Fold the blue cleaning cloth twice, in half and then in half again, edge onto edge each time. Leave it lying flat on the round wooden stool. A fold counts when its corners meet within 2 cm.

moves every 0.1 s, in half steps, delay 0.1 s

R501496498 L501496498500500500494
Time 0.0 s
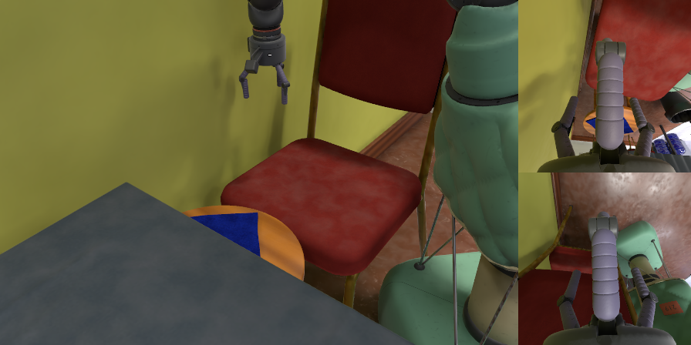C534 R607609561500600500600500507102e651490511 L499625518500600500600500507102e515491473

L493496483500504500500
L480496459500512500485
L462498427500520500500
L448498402500528500477
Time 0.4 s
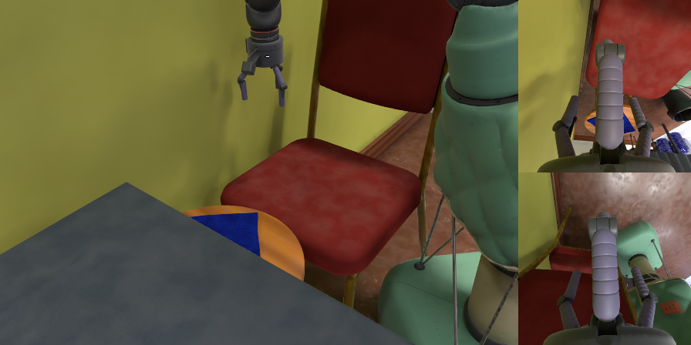C534 R607609561500600500600500507102e651490511 L497625515500600500600500503094e514490471

L439500384500532500500
R501498498 L435500377502534501491
L435502374500536500500
L435504374499536502488
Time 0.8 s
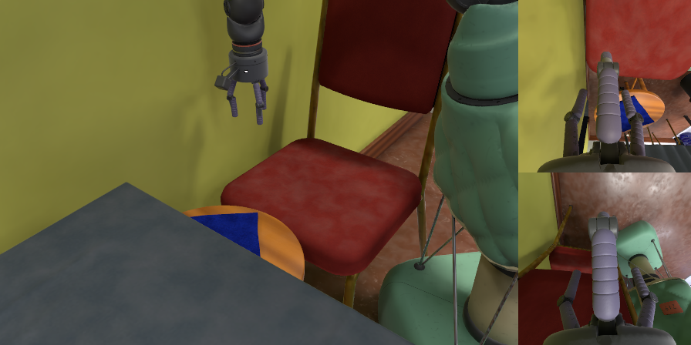C534 R607609561500600500600500507102e651490511 L487626496500600500599500485067e510488461

L435506374499536502500
L435508374499536502488
L435508374500536500500
L433510376500536500489
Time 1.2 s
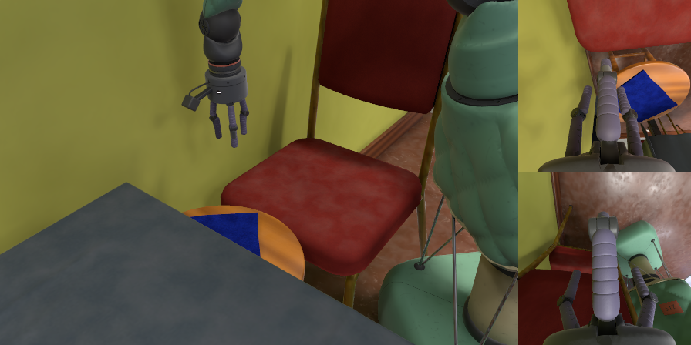C534 R607609561500600500600500507102e651490511 L476627475500600500593500464048e505487450

L435512374499536502500
L433516376499536502492
L433518376499536502500
L436522375500536500500
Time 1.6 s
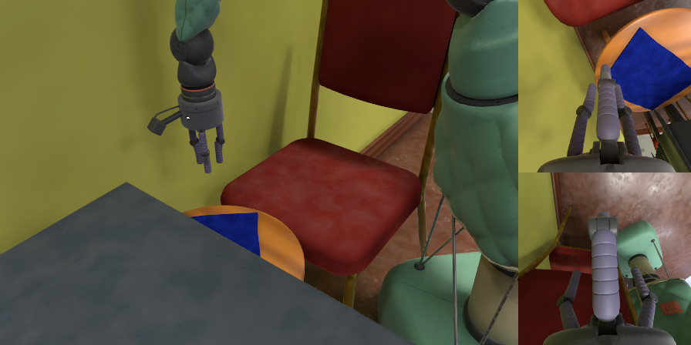C534 R607609561500600500600500507102e651490511 L465630454501600500584500446033e500490440

L435526377499536502500
L438530377499536502500
L436534378500536503500
L438538380500536500500
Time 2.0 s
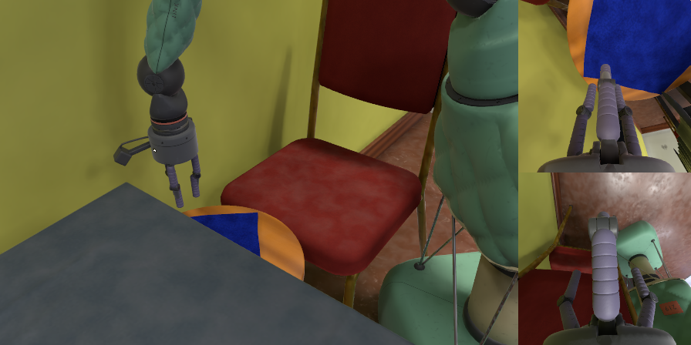C534 R607609561500600500600500507102e651490511 L454635433501600500571500430033e495496430

L444536393500532500500
L456534414499528502500
L472524441500518503500
hold
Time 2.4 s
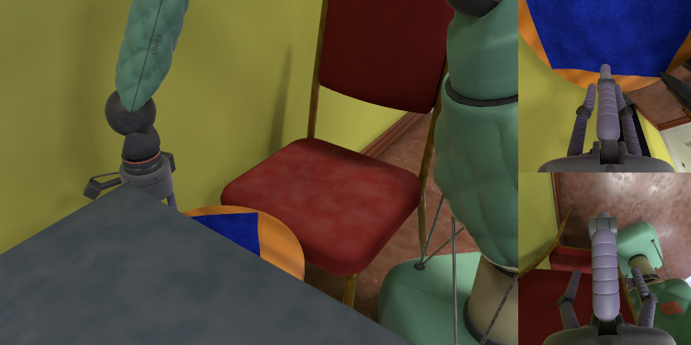C534 R607609561500600500600500507102e651490511 L445642416501600500557500418033e490505421

hold
hold
hold
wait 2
L501494498
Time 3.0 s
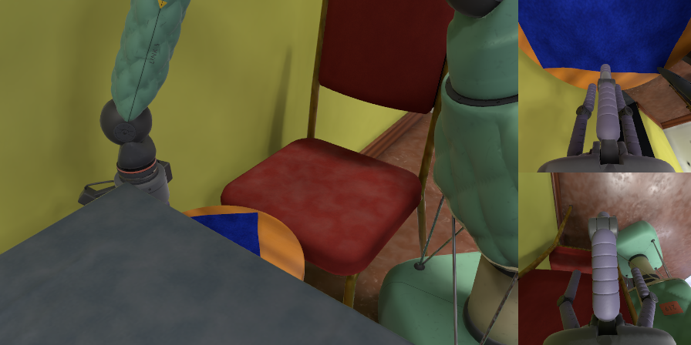C534 R607609561500600500600500507102e651490511 L444643414500600500555500417033e490508419

hold
L501494498
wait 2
L493520505500502500500
L488546508500504500500
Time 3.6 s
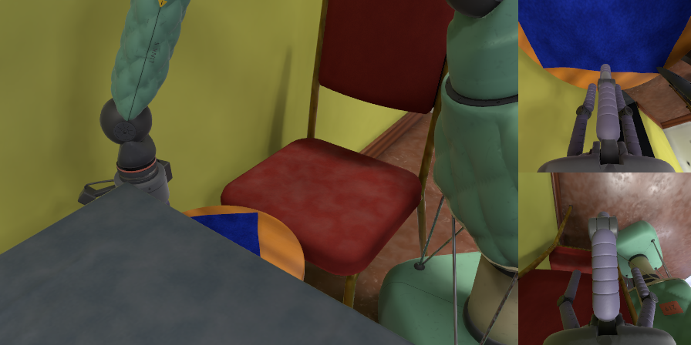C534 R607609561500600500600500507102e651490511 L444643414500600500555500417033e490507419

L488564508
L493562505
L497548500
L501534498500500500492
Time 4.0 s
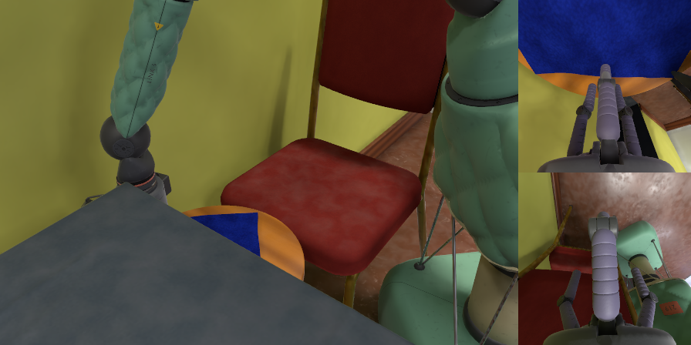C534 R607609561500600500600500507102e651490511 L442652415500600500554500416033e487516420

L503518500
L503506500500500500484
L506500500
L506502500500500500490
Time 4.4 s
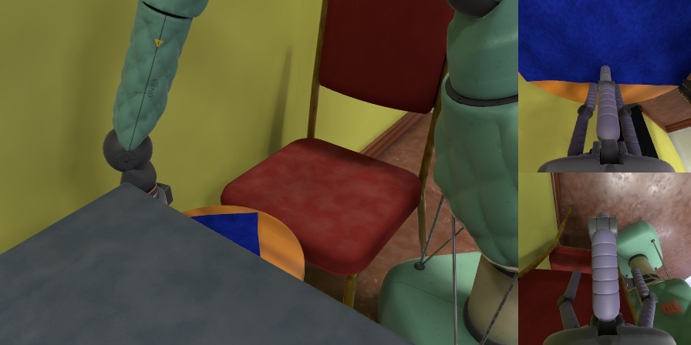C534 R607609561500600500600500507102e651490511 L441656415501600500554500416021e486520420

L507500498500500500492
L506500500500500503494
hold
L506500500
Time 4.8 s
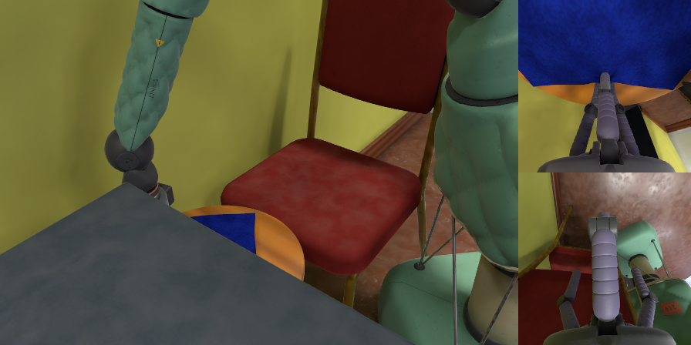C534 R607609561500600500600500507102e651490511 L442657415500600500554500416007e486520420

hold
hold
hold
L508484499
L514470499
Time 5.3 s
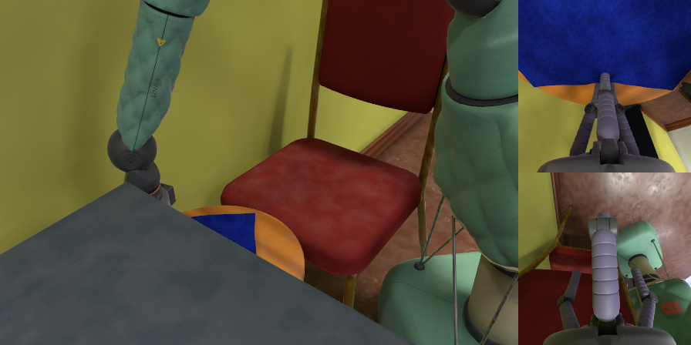C534 R607609561500600500600500507102e651490511 L442657415499600500554500416006e486520420

L530456499
L544452498
L562458499
L572468499
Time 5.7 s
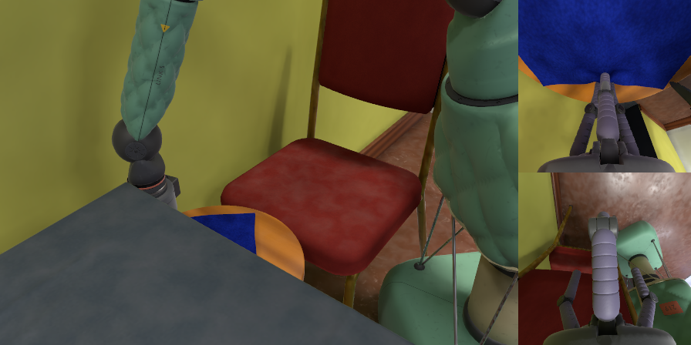C534 R607609561500600500600500507102e651490511 L446651415499600500554500416006e488513420

L577482500
L577490500
L578496499
L578496499500500497500
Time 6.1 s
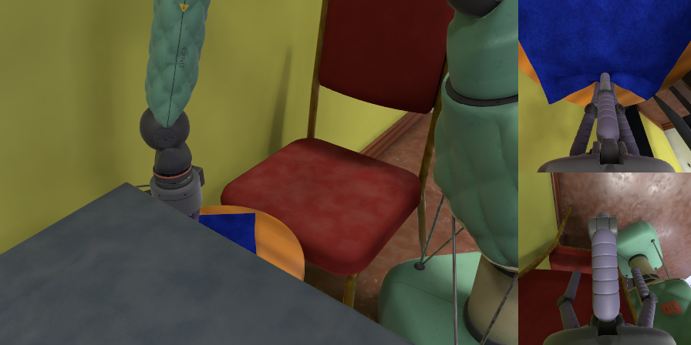C534 R607609561500600500600500507102e651490511 L458648415499600500554500416006e491506420

L579496497
L576498498
L569504499
L562510499
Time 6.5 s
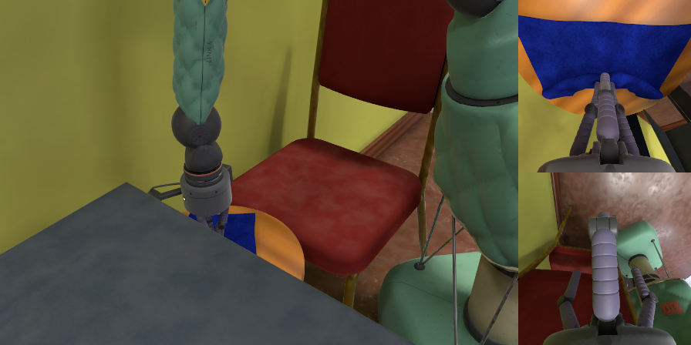C534 R607609561500600500600500507102e651490511 L471648415500600500554500416006e494502419

L552516498
Re499500502 L549522498e527524500
L544526498502500501540e536530502
L533520499502500501540e536528502
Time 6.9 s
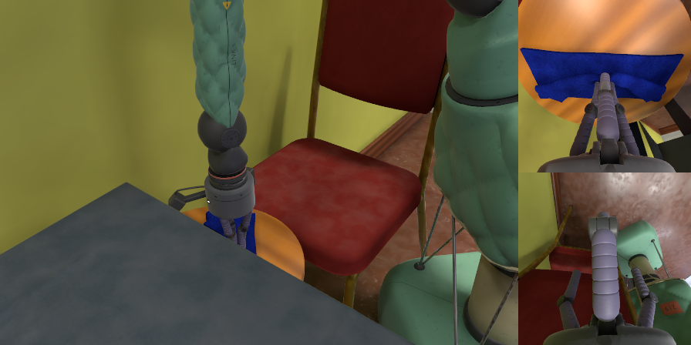C534 R607609561500600500600500507102e651490511 L481651416501600500554500416006e496503419

L520510499500500500540
L507502498500500500540
L504498498500500500540
L503498500500500500540
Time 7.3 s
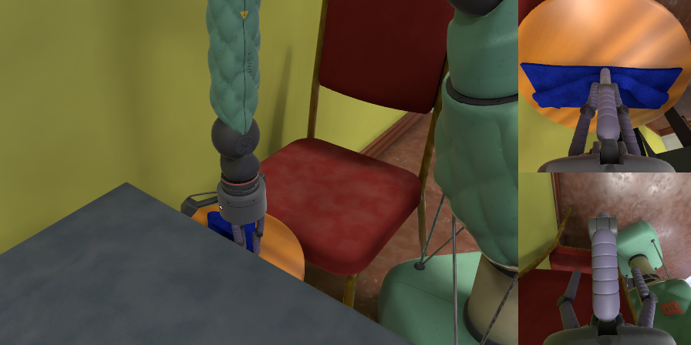C534 R607609561500600500600500507102e651490512 L484653416500600500554500416029e500506419

L501496498500500500532
hold
L504498498
L517498499
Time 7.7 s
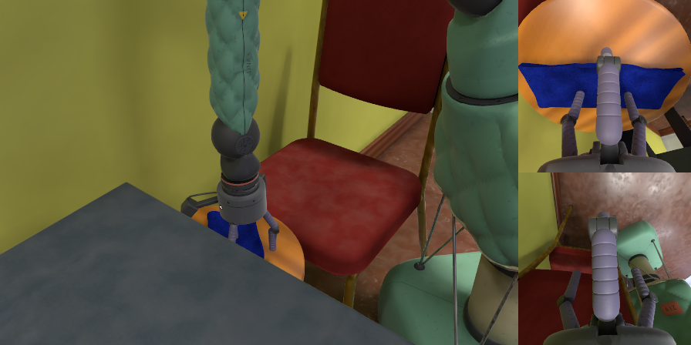C534 R607609561500600500600500507102e651490512 L484653416501600500554500416080e500506419

L530496499
L537492500
L540486500
L535466499e557474505
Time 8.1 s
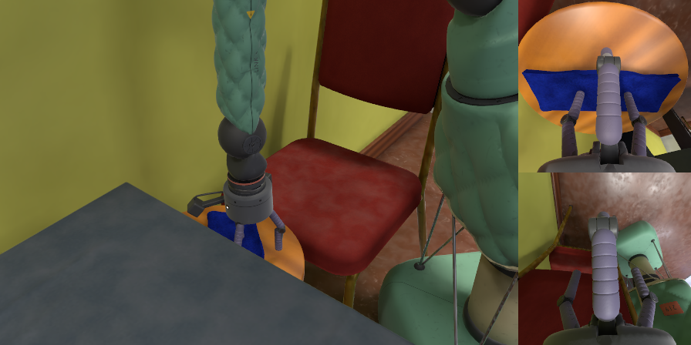C534 R607609561500600500600500507102e651490512 L488653416501600500554500416080e503506419

L528446498e566458507
L517448499e550462506
L510468498e526474504
Le507494501
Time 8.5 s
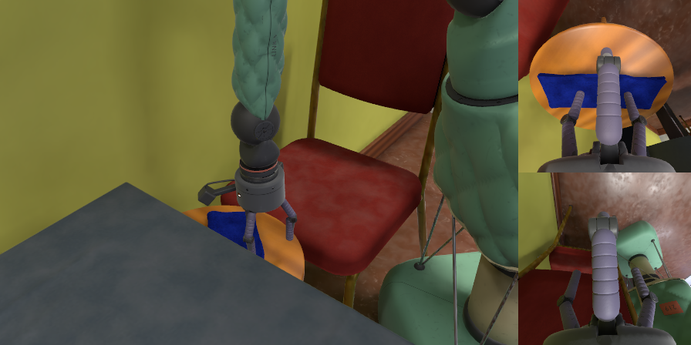C534 R607609561500600500600500507102e651490511 L493647416500600500554500416080e513501421

hold
L501496498
hold
L499494504500488503495
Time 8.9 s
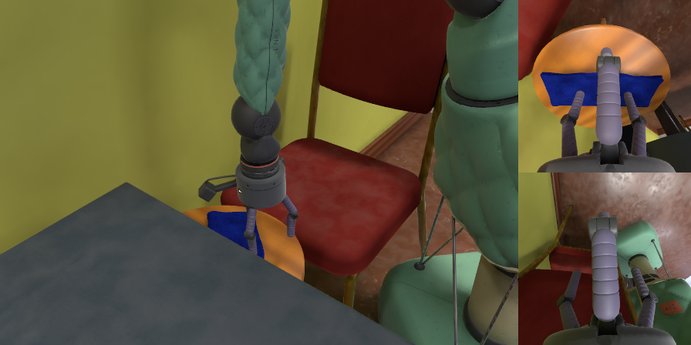C534 R607609561500600500600500507102e651490511 L493645416501600500554500416080e514500421

L494488513499466504500e498494509
Re497502503 L489484519499448507487e489486512
Re500502500 L489482522499442507500e480482511
Re500502500 L490486521500444506500e491488513
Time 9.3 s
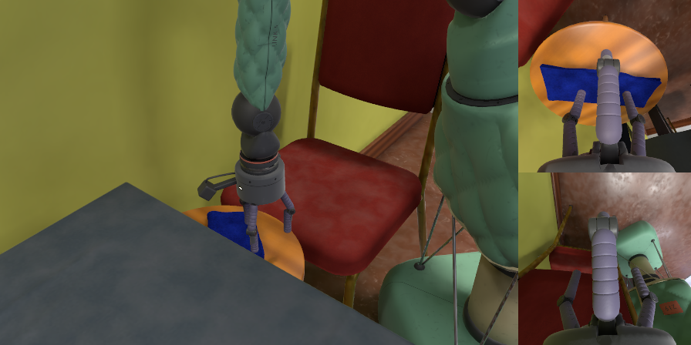C534 R607609561500600500600500507102e651490511 L492644418499600499566500425069e514498422

Re499502502 L490486521499448504500e521496516
Re499500502 L489486519498450506500e548504518
Re497502503 L487484521498444506492e565510520
L488484526498430509500e571514522
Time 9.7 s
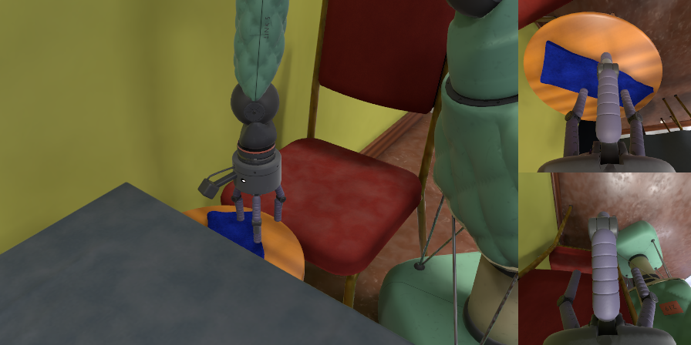C534 R607609561500600500600500507102e651490511 L490642421496600498586502449067e515497424

L484484531498418509491e568518522
L483484538498410509500
L479484540498404509500
L480486541498400511492
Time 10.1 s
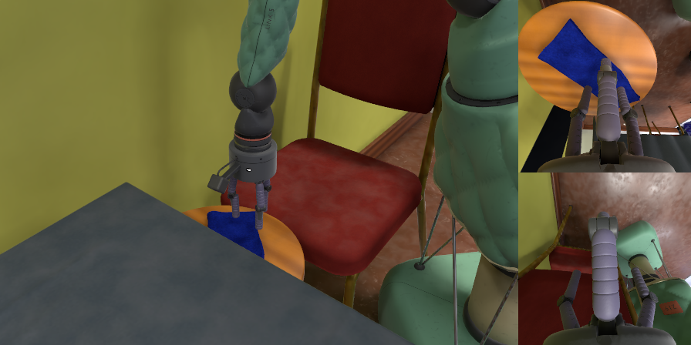C534 R607609561500600500600500507102e651490511 L487640426493600493599506490051e527499428

L480488541498400511500e523520520
L479490543498402511500e509520521
L478492544496400510496e487516524
L478498544496396510500e469512526
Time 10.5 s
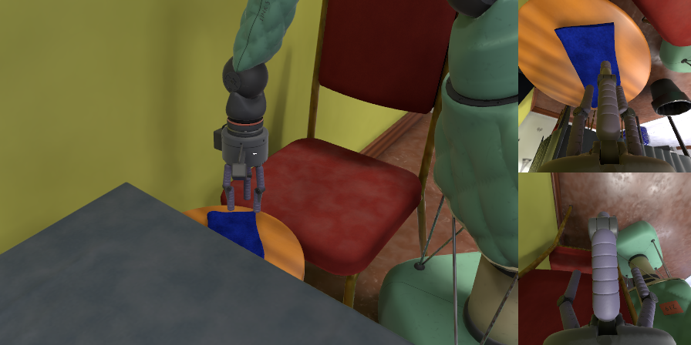C534 R607609561500600500600500507102e651490511 L484639433493599487588512545043e531503431

L478500547498392511500e452512530
L476504548497386513500e457518531
L476506548497386513500
L480508541496400510500
